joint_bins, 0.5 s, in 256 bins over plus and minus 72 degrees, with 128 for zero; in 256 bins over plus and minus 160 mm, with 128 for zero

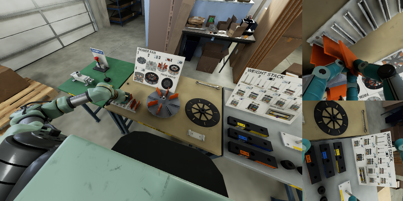R joints 2 79 41 118 -118 111 -151, 403 -449 445, 62 26 -74, 67 -66 33, 142, tips 0 -82 147, 71 41 147, -71 41 147. L joints 18 64 -35 120 62 -71 -37, 472 339 101, 55 -13 -83, 23 97 0, 0, tips 0 9 146, 5 -5 146, -6 -5 146. Torso joints 430. Base. Head 19 52. Camera 94 24 678, 57 20 -79, 33 -94 0

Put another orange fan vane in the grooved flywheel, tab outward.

128 128 128 128 128 128 128 255 128 128 128 128 128 128 128 128 128 148 135 126 122 171 129 77 43 128 128 128 128 128 128 128 128 128 128 128 128 128 128 128
